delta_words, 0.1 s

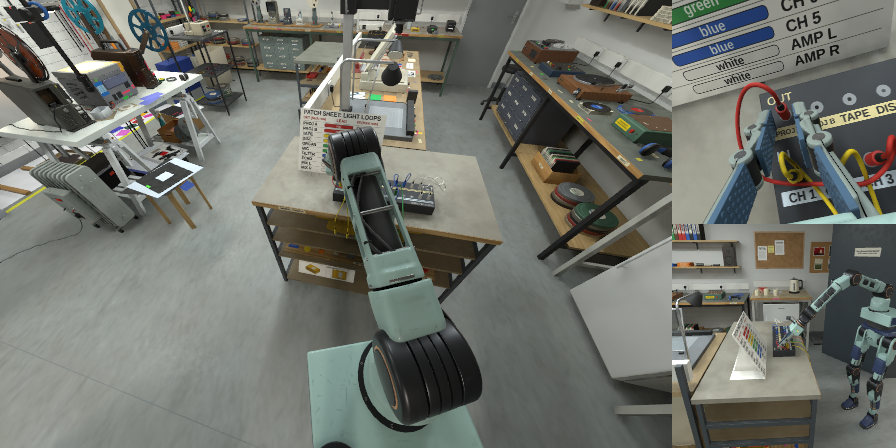R 30 656 855, 12 75 65, 98 1 -20, 22. Base. Camera 1594, 0 76 65, 100 0 0

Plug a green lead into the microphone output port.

R left 3 up 24 near 19 tipaway 0 B500500500
